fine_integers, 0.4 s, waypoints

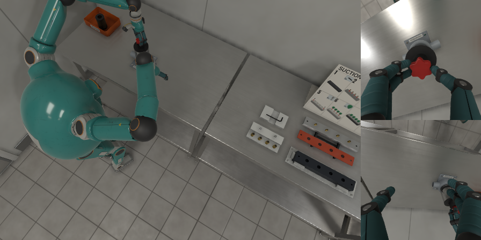R 433 -168 1137, 29 20 -94, -55 84 1, 108, tips 0 -63 145, 12 62 146, -12 62 146. L 528 90 1105, -1 0 -100, 13 99 0, 39, tips 0 29 146, 12 -28 147, -12 -26 147. Base. Camera 89 -713 2088, 28 26 -92, 76 -65 4
43282,-16834,113686,-7980,26822,1579,10814,0,-6301,14522,1152,6215,14635,-1151,6232,14621,52804,8982,110535,-2097,-31265,56,3866,0,2892,14615,1151,-2787,14680,-1152,-2580,14707,0,0,0

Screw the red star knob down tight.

43299,-16847,113669,-7979,26825,1582,10839,0,-6361,14519,1151,6313,14617,-1151,6275,14593,52821,8977,110473,-2376,-31233,44,2093,0,-647,12882,1151,-88,13671,-1152,3,13684,-1,-16,0
